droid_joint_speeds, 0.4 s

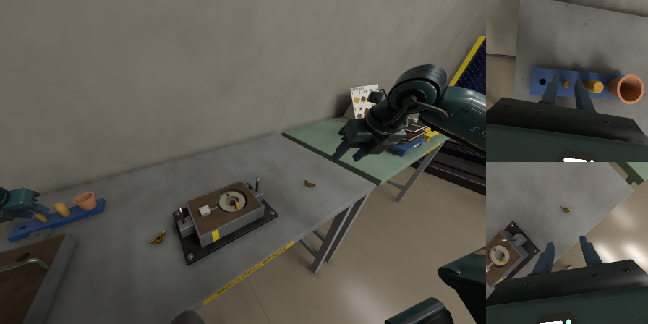R joints 86 87 -60 121 -97 95 49, 403 -413 242, 42 -12 -90, -29 -96 -1, 48. L joints 58 49 -38 57 -123 72 3, 629 507 62, 46 6 -88, 12 -99 0, 31. Torso joints 379. Base. Camera 115 -25 477, 80 -24 -55, -28 -96 0

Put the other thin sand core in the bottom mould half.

[0.00, 0.00, 0.00, 0.00, 0.00, 0.00, 0.00, 0.56, -0.02, -0.01, 0.00, -0.01, 0.00, -0.03, -0.01, 0.72, 0.000, 0.000, 0.000, 0.000]
